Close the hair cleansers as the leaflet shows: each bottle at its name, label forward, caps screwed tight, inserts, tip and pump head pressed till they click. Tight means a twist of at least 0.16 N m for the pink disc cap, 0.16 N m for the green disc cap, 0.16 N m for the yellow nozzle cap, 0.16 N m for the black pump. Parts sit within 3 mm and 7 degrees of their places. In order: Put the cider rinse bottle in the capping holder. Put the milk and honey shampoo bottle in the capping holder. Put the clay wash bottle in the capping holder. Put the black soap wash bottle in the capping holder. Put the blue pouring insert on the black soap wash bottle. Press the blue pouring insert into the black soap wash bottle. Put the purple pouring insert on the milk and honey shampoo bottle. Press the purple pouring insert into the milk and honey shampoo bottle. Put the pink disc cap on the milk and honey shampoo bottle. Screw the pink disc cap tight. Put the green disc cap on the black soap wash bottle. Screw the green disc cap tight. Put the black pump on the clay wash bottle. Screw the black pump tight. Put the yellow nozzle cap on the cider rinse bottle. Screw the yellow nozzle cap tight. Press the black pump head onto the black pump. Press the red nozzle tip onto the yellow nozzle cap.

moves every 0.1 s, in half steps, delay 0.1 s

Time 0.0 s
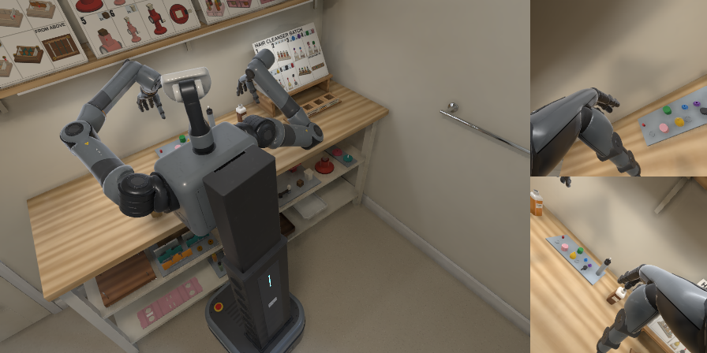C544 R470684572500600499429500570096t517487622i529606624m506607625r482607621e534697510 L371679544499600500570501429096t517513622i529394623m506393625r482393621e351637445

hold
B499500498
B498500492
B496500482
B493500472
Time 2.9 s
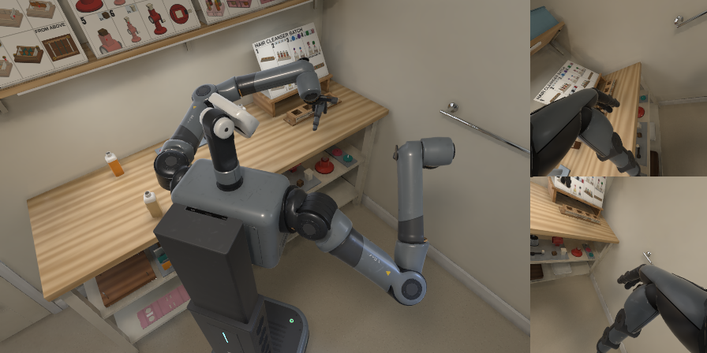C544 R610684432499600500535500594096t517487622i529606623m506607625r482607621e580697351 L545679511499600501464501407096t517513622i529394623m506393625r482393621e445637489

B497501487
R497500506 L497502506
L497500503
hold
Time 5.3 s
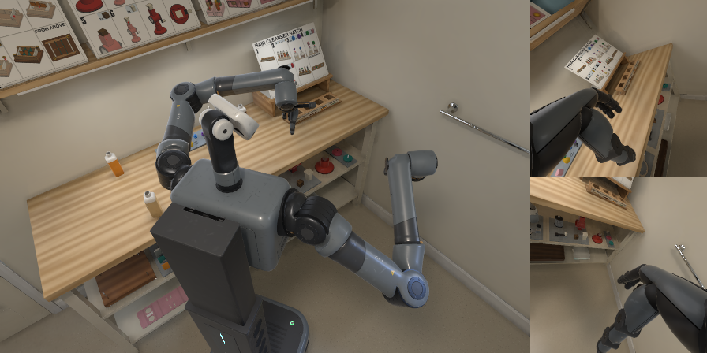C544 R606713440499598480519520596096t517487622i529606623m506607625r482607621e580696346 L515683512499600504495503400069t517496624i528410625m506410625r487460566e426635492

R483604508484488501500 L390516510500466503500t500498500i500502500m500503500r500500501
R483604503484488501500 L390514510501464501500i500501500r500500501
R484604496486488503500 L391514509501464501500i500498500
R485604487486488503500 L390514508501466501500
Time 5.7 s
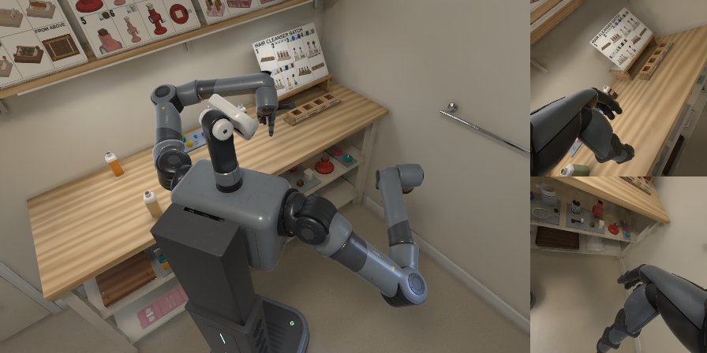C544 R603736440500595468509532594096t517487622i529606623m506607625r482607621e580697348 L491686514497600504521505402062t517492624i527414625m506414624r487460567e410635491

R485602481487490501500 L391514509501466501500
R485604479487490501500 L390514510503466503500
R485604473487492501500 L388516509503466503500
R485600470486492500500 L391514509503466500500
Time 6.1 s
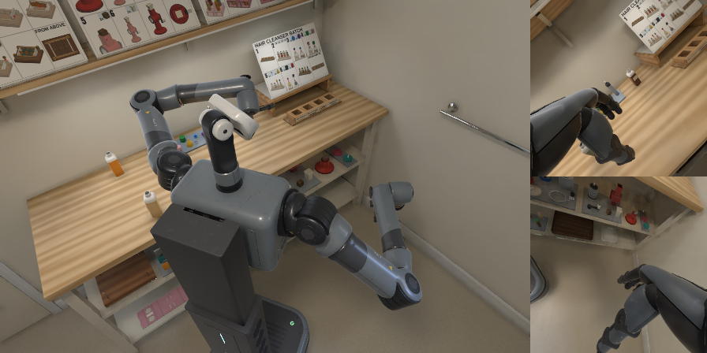C544 R600759436501591458501542591096t517487622i529606623m506607625r482607621e578701348 L467689516496600506545507411064t517494624i527413625m506413625r487460567e393635485

R483598463486492500500 L392514510503466500500
R483594460487492501500 L392514510501466501500
R481594455487492501500 L391514509501466501500
R479592453489492500500 L392514508503466500500
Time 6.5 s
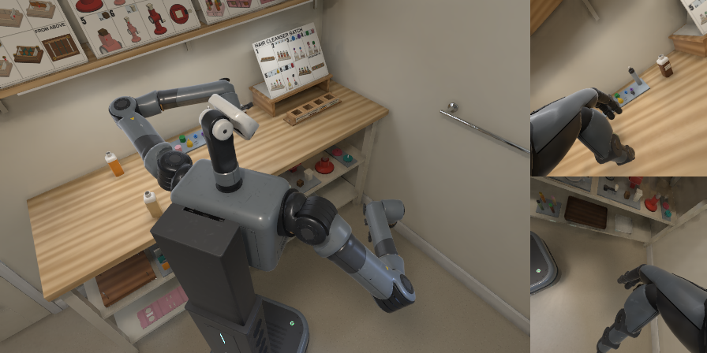C544 R596780427503586449496551586096t517487622i529606623m506607625r482607621e575704348 L444693518495600506566508425064t517494624i527413625m506413625r487460567e379635475

R478592449489492500500 L391512509504466501500
R476588445487494501500 L390512508504466501500
R475586440489494503500 L390514508503466500500
R475586438490492501500 L390514508503466500500
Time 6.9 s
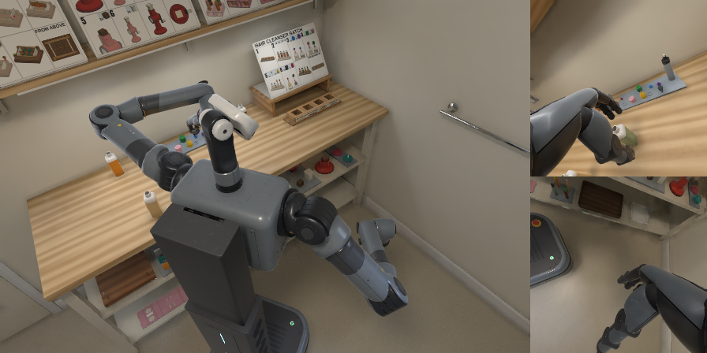C544 R591799416505580441491559580096t517487622i529606623m506607625r482607621e571708348 L420695520493599507582510444064t517494624i527413625m506413625r487460567e368634462

R471582436489492500500 L391512509504466499500
R469578435487494501500 L391514509504466499500
R468574433489494503500 L391514509504466499500
R467570432489494503500 L391514509504466499500
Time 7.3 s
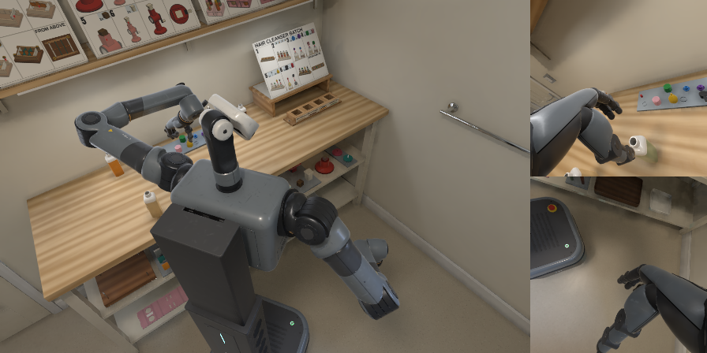C544 R585817401507575434486566574096t517487622i529606623m506607625r482607621e566712347 L396699522493599508594510467064t517494624i527413625m506413625r487460567e362632450

R462568428489494503500 L391514509504468499500
R460566425489494503500 L390514510503468500500
R457562425489494503500 L391514512506466500500
R454560425489494503500 L391514512506466500500
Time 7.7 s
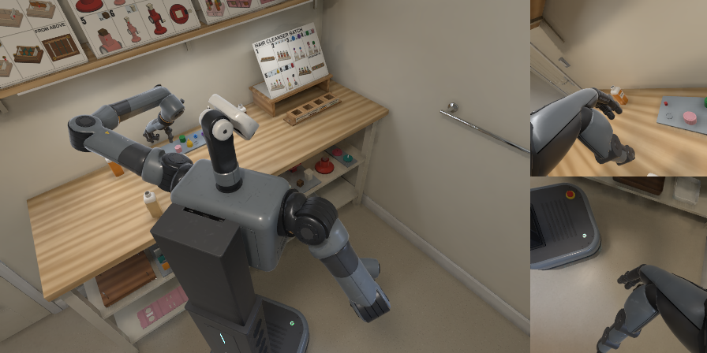C544 R577831385508569428482572567096t517487622i529606623m506607625r482607621e561715347 L372702525492599509599509491064t517494624i527413625m506413625r487460567e360630443

R451556425490494504500 L392512510504466499500
R448550422490494504500 L392512510504468499500
R444546420489494506500 L392514510506468497500
R443542419489496506500 L392514510506466497500
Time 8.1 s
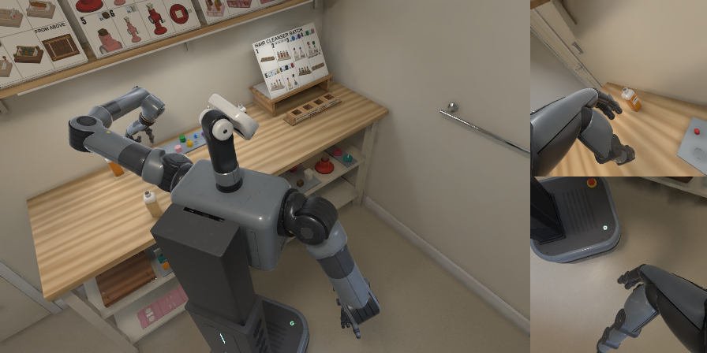C544 R566843368509563423476577560096t517487622i529606623m506607625r482607621e554719347 L349705527491599510598507517064t517494624i527413625m506413625r487460567e359631443

R438536420490496507500 L390516510506466500500
R434532425490496507500 L392514510506468500500
R428528424490496507500 L391514509506468497500
R430522426490496507500 L394514509506468497500
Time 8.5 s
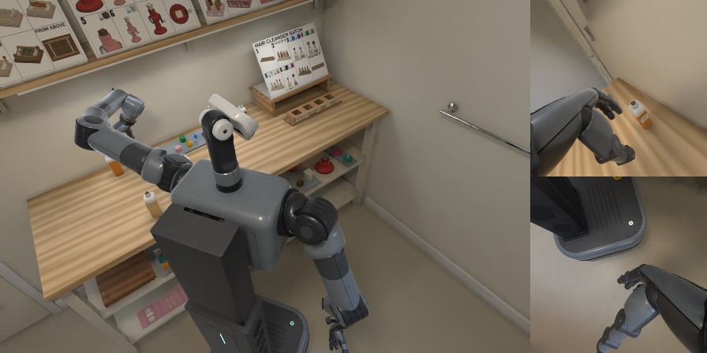C544 R553850351509557418471580552096t517487622i529606623m506607625r482607621e547721346 L325708529490599511591505541064t517494624i527413625m506413625r487460567e360634448

R427518426489498508500 L397520509507466499500
R426514430490498510500 L412530508506472500500e522540560
R423508430490498510500 L448538507503484500500
R426506433490498510500 L479532507
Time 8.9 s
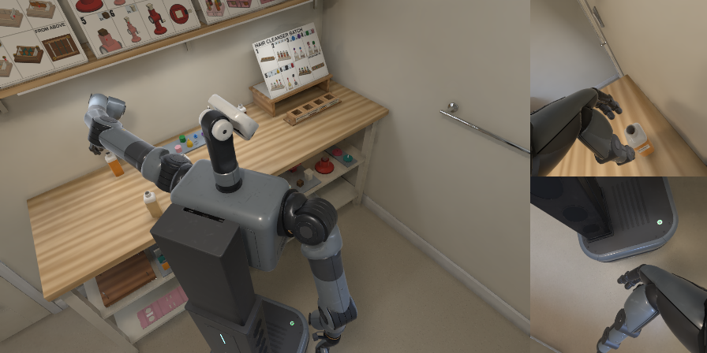C544 R537853335507550414464582545096t517487622i529606623m506607625r482607621e540724346 L304713531489599512580501560064t517494624i527413625m506413625r487460567e363642459

R437504444491500508500 L496522499
R454502459494500506500
R476502479
R494500494 L501500501
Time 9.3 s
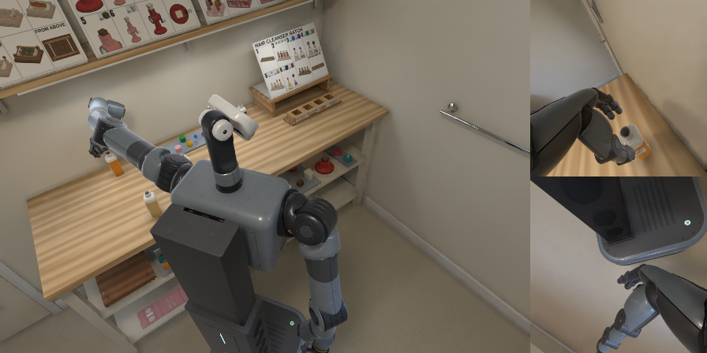C544 R524854324505546411460582540096t517487622i529606623m506607625r482607621e533725345 L303717531489599512579501561064t517494624i527413625m506413625r487460567e365644462

hold
hold
L497510500
L494520500500502500500
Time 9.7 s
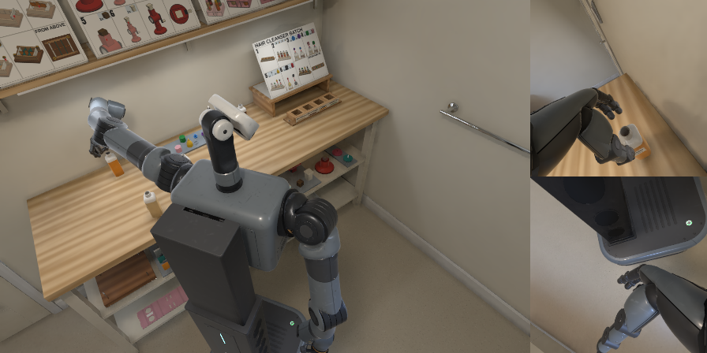C544 R524854324505546411460582540096t517487622i529606623m506607625r482607621e533725345 L303717531489599512579501561064t517494624i527413625m506413625r487460567e365645462

L494534500
L497544500
L500548500
L501544499
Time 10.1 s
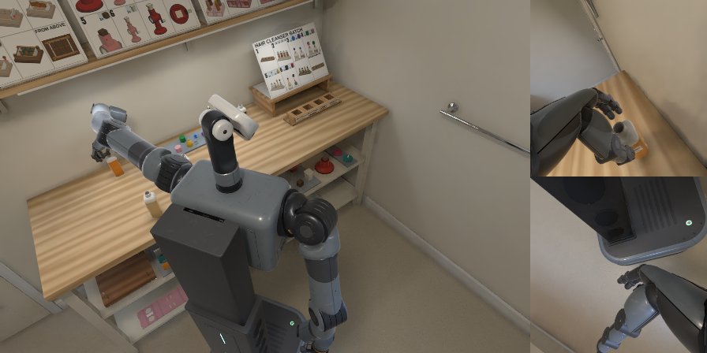C544 R524854324505546411460582540096t517487622i529606623m506607625r482607621e533725345 L302725531489599512580501560064t517494624i527413625m506413625r487460567e366648464

L503532500
L500518500
L500508500
hold
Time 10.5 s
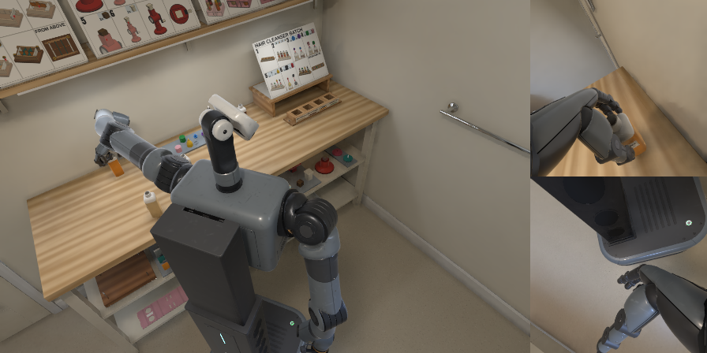C544 R524854324505546411460582540096t517487622i529606623m506607625r482607621e533725345 L302731531489599512580501560064t517494624i527413625m506413625r487460567e367652466

hold
Lt500497500i500502500m500503500
Lt500495500i500504500m500505500
Lt500495500m500505500
Lt500495500i500504500m500505500
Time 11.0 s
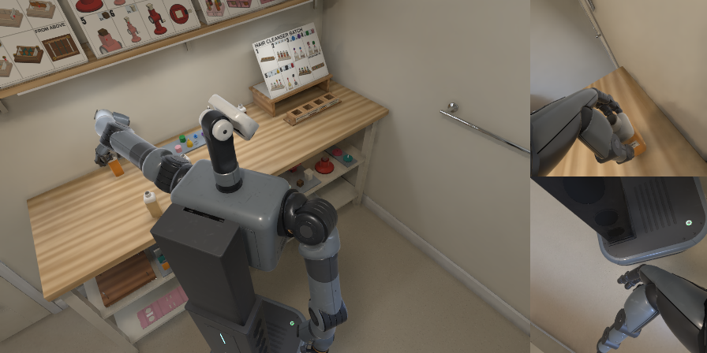C544 R524854324505546411460582540096t517487622i529606623m506607625r482607621e533725345 L302732531489599512580501560058t517490624i527416625m506417625r487460567e367652466

Lt500496500i500505500m500505500
Lt500496500m500505500
Lt500496500i500505500m500505500
Lt500496500i500505500m500505500
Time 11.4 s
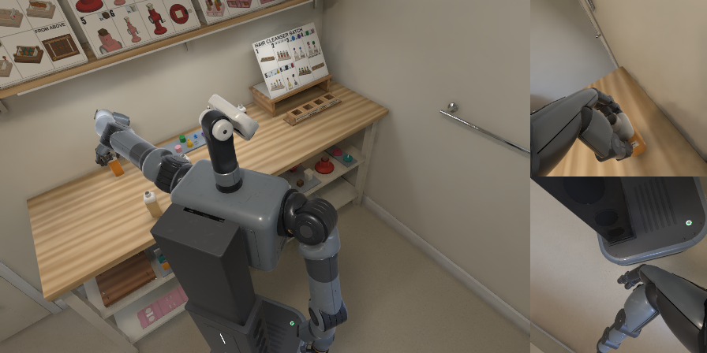C544 R524854324505546411460582540096t517487622i529606623m506607625r482607621e533725345 L302731531489599513580501560047t517486624i526421625m506423625r487460567e367652466

Lt500501500i499505500m500505500
Li499506500m500500499
Lt500496499i500502499m500502499
Lt501483498i500505499m500506499r500500498
L501496501t502474495i499509498m500511497r500500497
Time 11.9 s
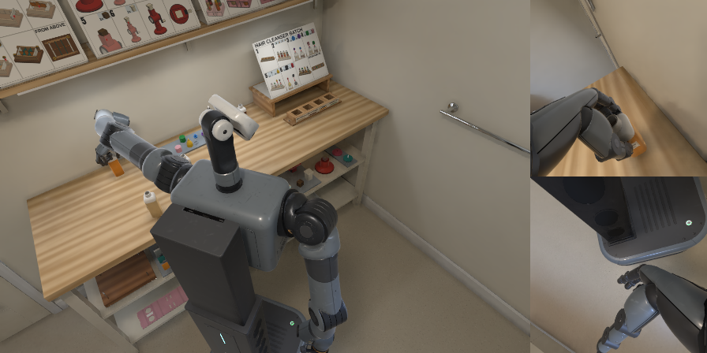C544 R524854324505546411460582540096t517487622i529606623m506607625r482607621e533725345 L302731531489599513580501560044t517486624i526426625m506425624r487460567e367652466

L500480500t502473494i499512497m500513496
L501460499t502473494i499514497m500514496r500500497
L513432496500506500500r500500497
L526412495500512500500m500514496r500500497
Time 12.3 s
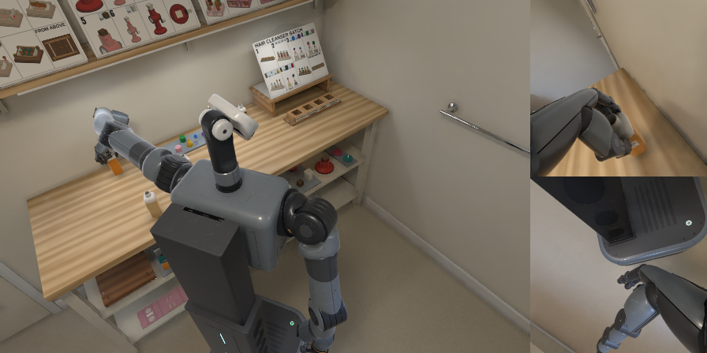C544 R524854324505546411460582540096t517487622i529606623m506607625r482607621e533725345 L302728531489599512580501560040t517483623i526426624m506426624r487460564e366650465

L537404492500518500500r500500497
R500502500 L547404490500522500500
L552406491500522500500r500499497
L558410491499522499500
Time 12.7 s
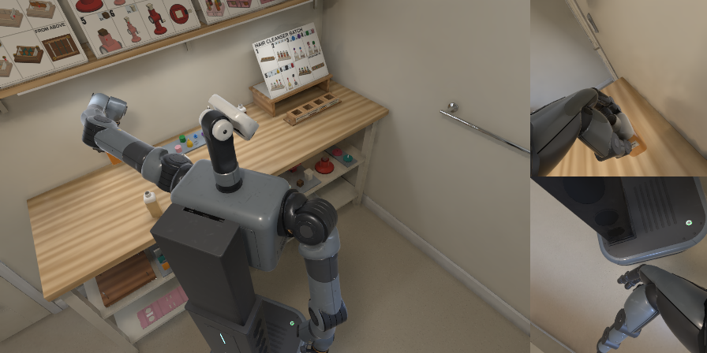C544 R524854324505546411460582540096t517487622i529606623m506607625r482607621e533725345 L310708530490599514587501549040t516483624i526426624m506426624r487460560e361637452

L572424491499522499500
L585438489499522499500r500499498
L599458489499524499500
L605478487499522499500
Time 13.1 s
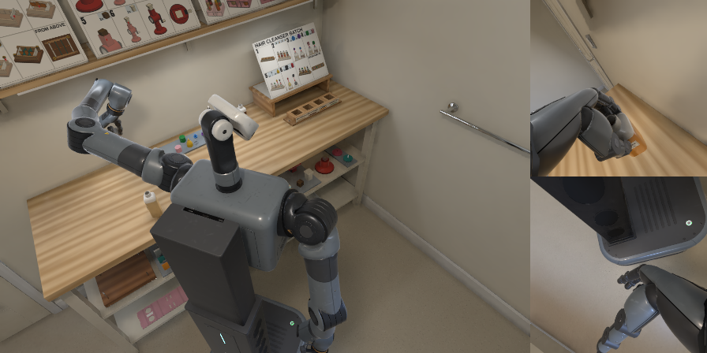C544 R524854324505546411460582540096t517487622i529606623m506607625r482607621e533725345 L325692528493599515594501534040t516483624i526426624m506426624r487458557e359631440

L610494487500522497500
L612500485500522497500
L612502485499524499500e497502489
L610500484499524499500
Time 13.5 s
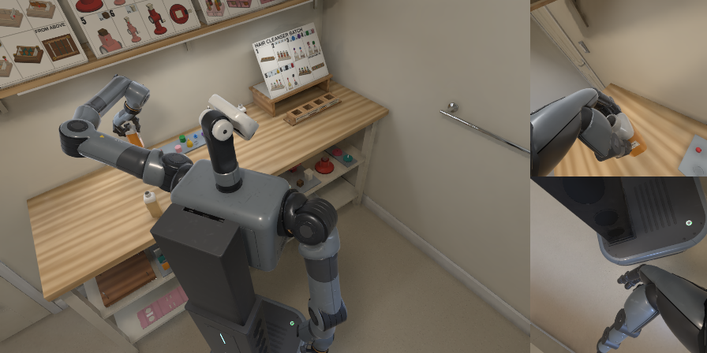C544 R524854324505546411460582540096t517487622i529606623m506607625r482607621e533725345 L348689525496599517598501518040t516483624i526426624m506426624r486458556e358628434

L610500487499522499500
L608500487499522499500
L608500487499524499500
L606502485499522499500
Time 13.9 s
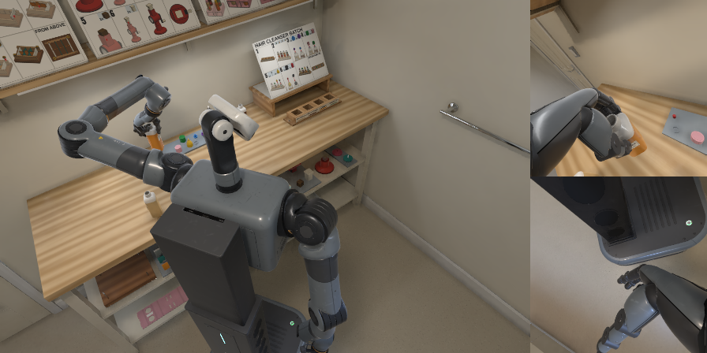C544 R524854324505546411460582540096t517487622i529606623m506607625r482607621e533725345 L371689522498599517600502501040t516483624i526427624m506426624r486458556e358628434

L606510485499522499500
L605520487499522499500
L598538488500522500500
L591552487500524500500t504473494r500499500
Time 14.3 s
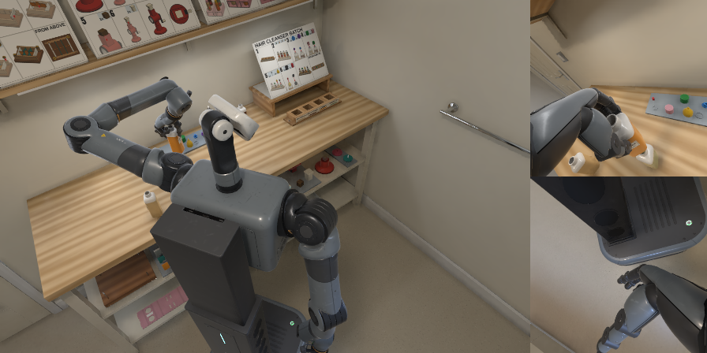C544 R524854324505546411460582540096t517487622i529606623m506607625r482607621e533725345 L394691519501599516599501484040t516483624i526427624m506426624r486458556e360629441

L581568488499524499500
L571576489499522499500
L557570492501518499500
L542554495501516499500
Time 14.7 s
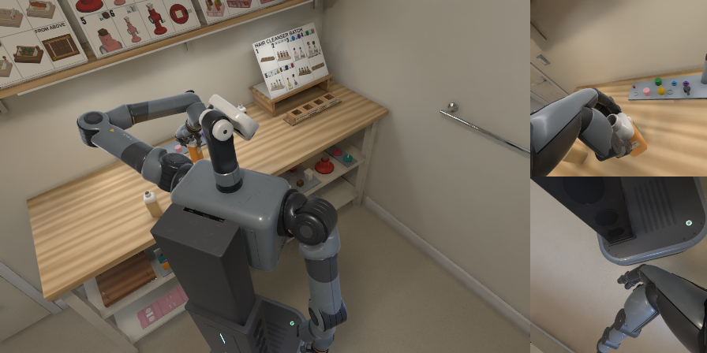C544 R524854324505546411460582540096t517487622i529606623m506607625r482607621e533725345 L412705516504599515595501467040t517483624i526427624m506427624r486457556e363634453

L524530496e510504521
hold
hold
hold
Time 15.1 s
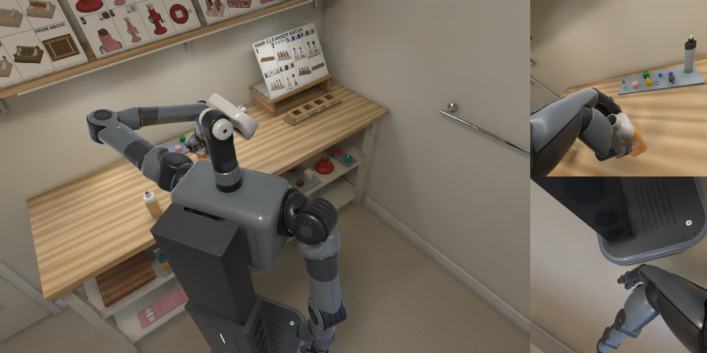C544 R524854324505546411460582540096t517487622i529606623m506607625r482607621e532725346 L418713516505599516592501461040t517483624i526427624m506427624r486457556e365636459

hold
hold
B502500499
B506500494
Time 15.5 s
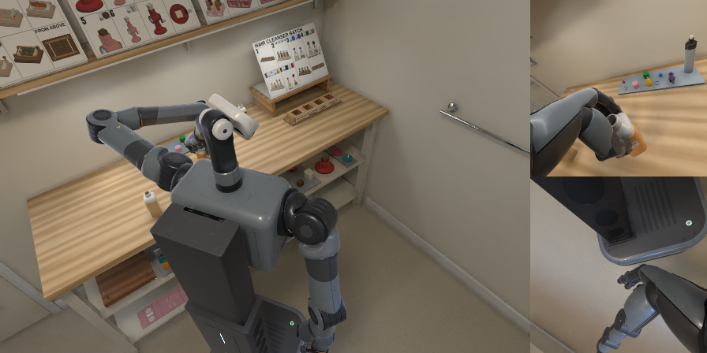C544 R524854324505546411460582540096t517487622i529606623m506607625r482607621e532725346 L418713516506599516592501461040t517483624i526427624m506427624r486457556e365636458

B513500488
B521500480
B529499474
L506502506 B535499467
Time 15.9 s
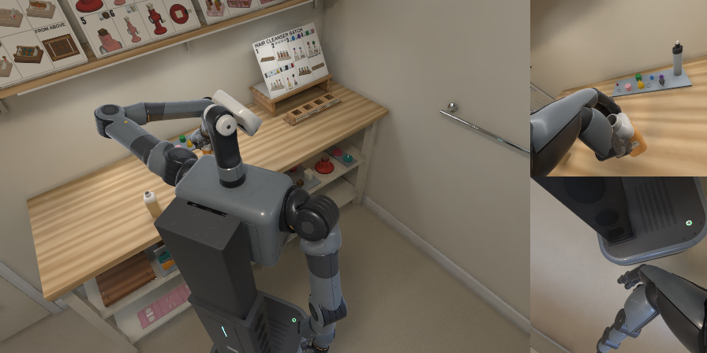C544 R524854328502546411462582542096t517487622i529606623m506607625r482607621e533725348 L426713523506599516590501457040t517483624i526427624m506427624r486457556e369636466

B541499463
R500500500 B548498459
B553498454
Lt502473493m500514495 B557497450
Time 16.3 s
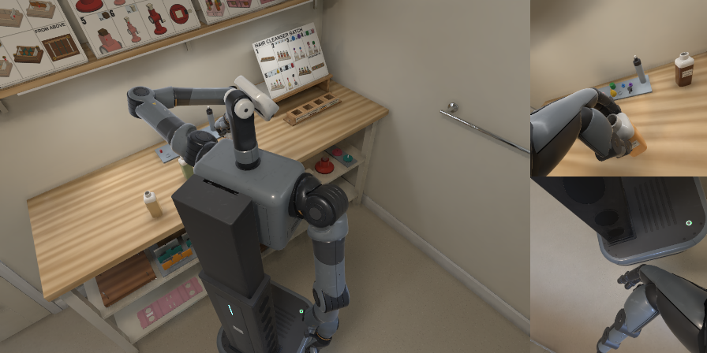C544 R526854339492546412467582546096t517487622i529606623m506607625r482607621e537725357 L451713544508599515585501447040t517483624i526427624m506427624r486457556e387636492

B561497447
B566496443
B569496442
B570496440
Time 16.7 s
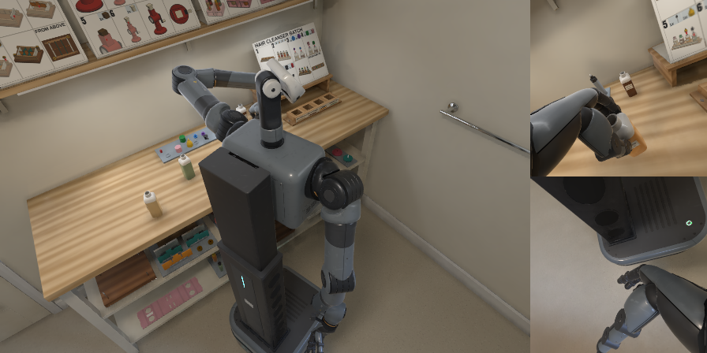C544 R531854354477546414475582551096t517487622i529606623m506607625r482607621e544725370 L491713569510599513575501434040t517483623i526427624m506427624r486457556e418636527

B572496439
L503498497 B573495437
L504498499 B572495438
B572496439
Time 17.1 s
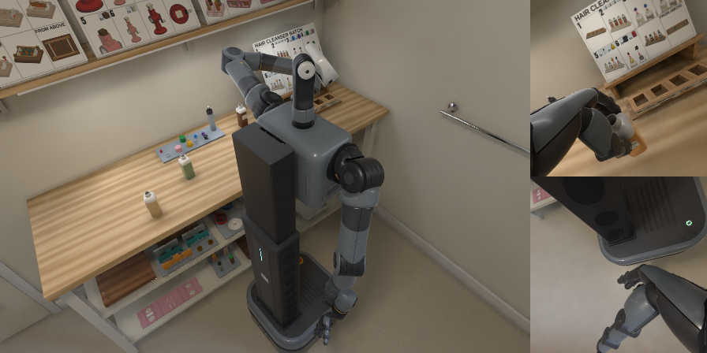C544 R539854370461546420485582555096t517487622i529606623m506607625r482607621e555725383 L541713589513599511561501421040t517483623i526427624m506427624r486457556e460636561

B570496442
B568496442
R499500499 B565496444
B561497449
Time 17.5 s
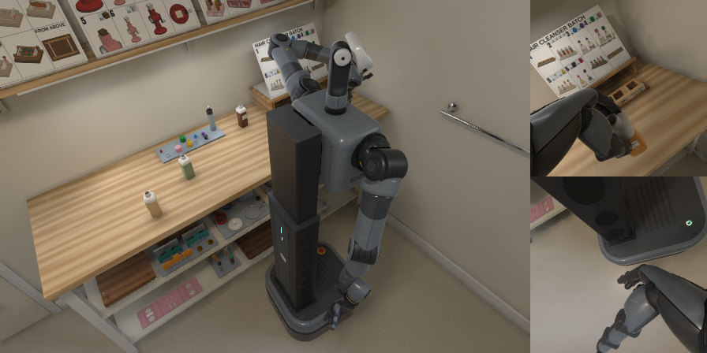C544 R550854383447546428495582557096t517487622i529606623m506607625r482607621e568725393 L592713598514599508546501411040t517483623i526427624m506427624r486457556e508636586

B557497452
B550497457
L494496497 B546498461
B540498467
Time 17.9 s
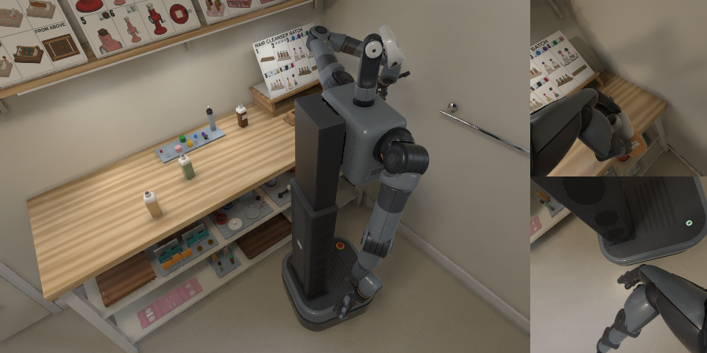C544 R560854393437546437503582557096t517487622i529606623m506607625r482607621e580725400 L633713599515599506532501405040t517483623i526427624m506427624r486457556e550636600

B534498472
B527499477
L496496499 B520499486
R500500500 L492496500 B512499491
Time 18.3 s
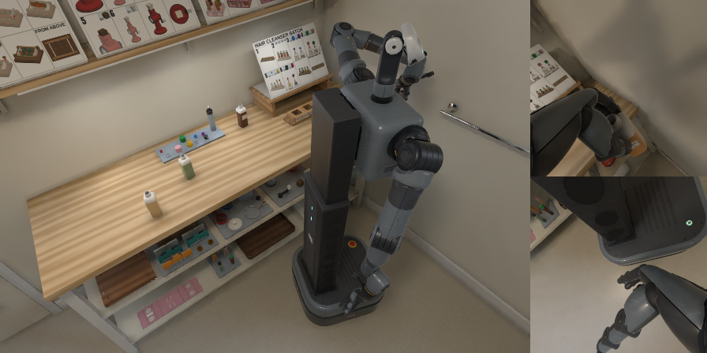C544 R567854397433546442508582556096t517487622i529606623m506607625r482607621e588725403 L656713597515599505525501403040t517483623i526427624m506427624r486457556e576636605

B505499495
B501499501
B500499507
B499499516
